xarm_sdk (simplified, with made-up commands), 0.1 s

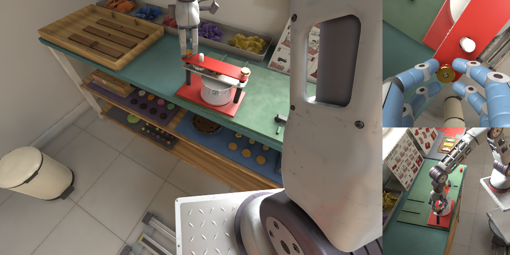R 855 148 187, 0 -1 -100, -100 -3 0, 17, tips 18 -16 147, 18 16 147, -18 16 147, -18 -16 147. Head -5 56. Camera 301 184 534, 55 -5 -83, -9 -100 0
arm.set_servo_cartesian([854.9, 147.8, 186.9, -179.9, -0.4, -88.0])
arm.set_gripper_position(112)
arm.move_thumb(18.4, -16.4, 146.6)
arm.move_index(18.4, 16.1, 146.6)
arm.move_middle(-18.4, 16.3, 146.8)
arm.move_ring(-18.4, -16.1, 146.6)
head.move(-4.9, 56.5)

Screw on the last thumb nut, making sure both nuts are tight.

arm.set_servo_cartesian([855.9, 147.7, 185.8, -179.9, -0.4, -88.3])
arm.set_gripper_position(81)
arm.move_thumb(18.4, -12.4, 146.6)
arm.move_index(18.4, 13.2, 146.6)
arm.move_middle(-18.4, 12.3, 146.8)
arm.move_ring(-18.4, -13.1, 146.6)
